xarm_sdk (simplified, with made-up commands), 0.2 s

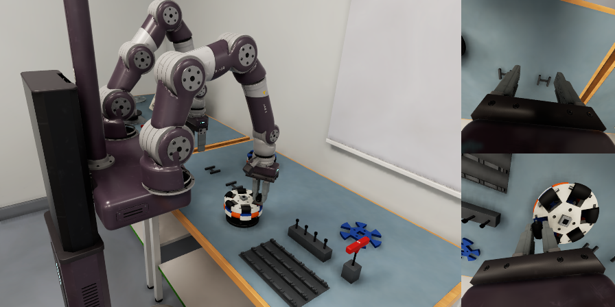R 391 -170 104, 0 0 -100, -50 87 0, 20. L 356 187 163, 0 0 -100, 1 100 0, 70. Base. Camera -246 -859 669, 54 73 -41, 81 -58 4
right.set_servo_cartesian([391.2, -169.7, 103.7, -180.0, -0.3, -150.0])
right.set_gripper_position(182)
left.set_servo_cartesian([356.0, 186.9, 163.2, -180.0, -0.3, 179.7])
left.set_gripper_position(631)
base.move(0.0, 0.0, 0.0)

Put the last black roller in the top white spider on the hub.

right.set_servo_cartesian([389.4, -170.9, 99.9, -180.0, -0.3, -150.0])
right.set_gripper_position(0)
left.set_servo_cartesian([355.9, 186.8, 163.3, -180.0, -0.3, 179.7])
